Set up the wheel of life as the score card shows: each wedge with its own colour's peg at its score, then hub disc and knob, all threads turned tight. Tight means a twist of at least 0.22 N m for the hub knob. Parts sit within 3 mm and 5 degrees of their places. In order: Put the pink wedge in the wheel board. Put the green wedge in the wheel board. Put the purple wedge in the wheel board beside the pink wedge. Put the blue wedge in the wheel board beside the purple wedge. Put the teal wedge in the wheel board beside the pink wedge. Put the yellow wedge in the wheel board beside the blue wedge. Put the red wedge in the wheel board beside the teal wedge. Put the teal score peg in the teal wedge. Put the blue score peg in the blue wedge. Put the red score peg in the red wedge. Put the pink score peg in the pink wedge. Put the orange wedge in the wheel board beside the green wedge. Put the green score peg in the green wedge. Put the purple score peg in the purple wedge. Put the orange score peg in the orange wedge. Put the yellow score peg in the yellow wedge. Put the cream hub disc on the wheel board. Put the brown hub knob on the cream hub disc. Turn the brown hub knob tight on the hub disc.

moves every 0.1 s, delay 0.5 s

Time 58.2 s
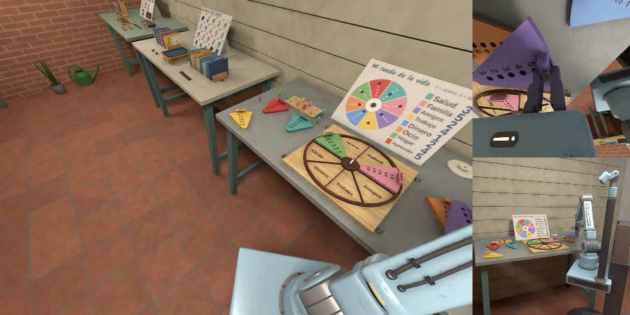C550 R659626282500600499465499406011e595527267

R466505539500484501500
R469511535501487500500
R478517525501490500500
R489520514500494500500
R496514505500497500500
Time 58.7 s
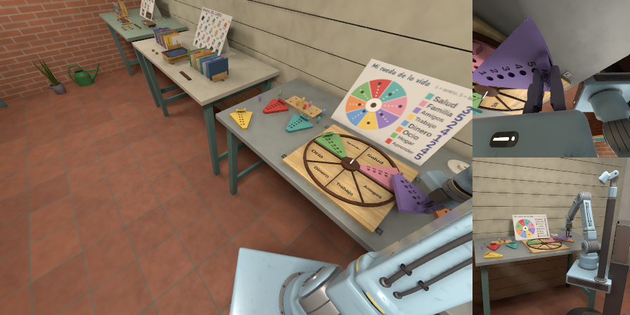C550 R639626306500600500506500400011e585524271

hold
hold
hold
R501501500
R501503499501500501500
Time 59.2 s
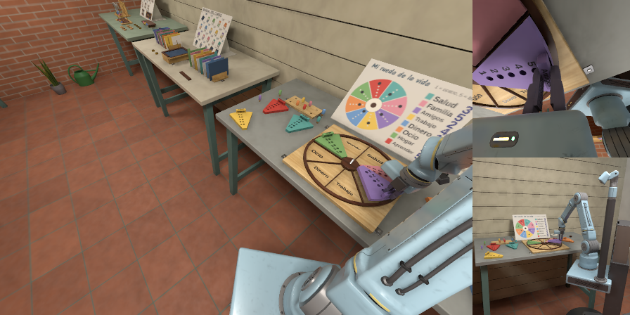C550 R627634320500600499525499403011e584526278

R501505499
R500505500
R500505501
R500504501
R500505500
R500506500
